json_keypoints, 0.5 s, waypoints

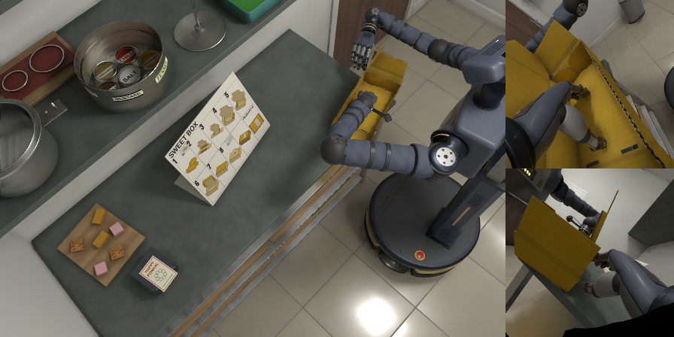R 536 -146 885, -21 63 -75, -23 71 66, 51, tips 15 39 125, 27 106 124, 4 106 125, -13 107 121, -29 103 103. L 422 16 835, 16 0 -99, -11 99 -1, 96, tips 16 10 122, 21 -102 125, 4 -106 125, -12 -106 122, -28 -104 102. Base. Camera 43 1029 2392, 34 -31 -89, -79 -61 -9
{"right": {"points": [561.7, -221.1, 974.9, 544.3, -171.2, 861.4, 527.8, -120.3, 908.8], "thumb": [15.1, 39.3, 124.6], "index": [27.2, 105.7, 124.3], "middle": [3.6, 106.0, 125.3], "ring": [-12.7, 107.0, 121.4], "little": [-29.2, 102.7, 103.3]}, "left": {"points": [401.8, 15.3, 953.4, 415.3, 73.4, 834.3, 427.8, -41.9, 835.9], "thumb": [15.7, 9.6, 122.0], "index": [21.1, -102.2, 125.2], "middle": [4.0, -106.4, 125.4], "ring": [-12.2, -106.5, 121.6], "little": [-28.1, -104.4, 102.2]}, "base": [0.0, 0.0, 0.000]}

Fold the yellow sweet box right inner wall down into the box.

{"right": {"points": [566.0, -221.6, 942.1, 549.0, -172.4, 828.5, 532.3, -122.3, 874.1], "thumb": [15.1, 39.4, 124.6], "index": [29.1, 103.5, 125.0], "middle": [3.2, 106.3, 125.2], "ring": [-12.7, 106.3, 121.8], "little": [-28.6, 104.4, 101.8]}, "left": {"points": [414.8, 17.6, 948.8, 416.6, 69.4, 829.0, 427.7, -32.5, 828.9], "thumb": [18.7, 8.1, 122.3], "index": [21.9, -91.3, 127.6], "middle": [4.2, -106.3, 125.6], "ring": [-12.2, -106.7, 121.5], "little": [-27.7, -104.6, 102.3]}, "base": [0.0, -0.1, 0.001]}
